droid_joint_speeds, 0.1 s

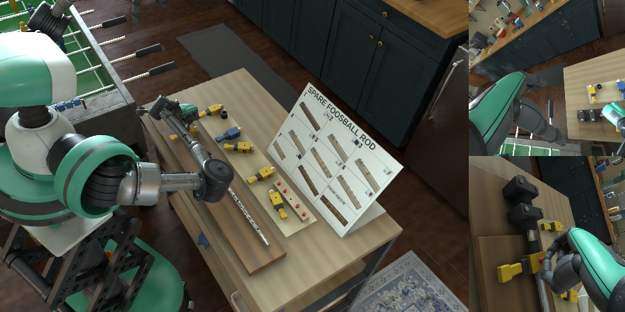R joints 66 33 -77 112 24 -83 48, 503 -51 845, 13 -28 -95, 93 37 2, 0, tips 18 40 106, 20 50 107, 7 45 63, -10 43 56, -22 42 51. L joints 113 21 -53 86 65 -115 53, 507 64 1270, 1 0 -100, -100 0 -1, 96, tips 15 12 123, 21 -106 124, 4 -106 125, -13 -107 122, -28 -104 102. Torso joints 233. Base. Camera -204 -790 1890, 51 39 -77, 60 -80 0

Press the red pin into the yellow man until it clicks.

[0.00, 0.00, 0.00, 0.00, 0.00, 0.00, 0.00, 1.00, 0.000, 0.000, 0.000, 0.000, 0.000, 0.000, 0.000, 0.000, 0.000, 0.000, 0.000, 0.000, 0.000, 0.000, 0.000, 0.00, 0.00, 0.00, 0.00, 0.00, 0.00, 0.00, 0.00, 0.000, 0.000, 0.000, 0.000, 0.000, 0.000, 0.000, 0.000, 0.000, 0.000, 0.000, 0.000, 0.000, 0.000, 0.000, 0.000, 0.000, 0.000, 0.00]
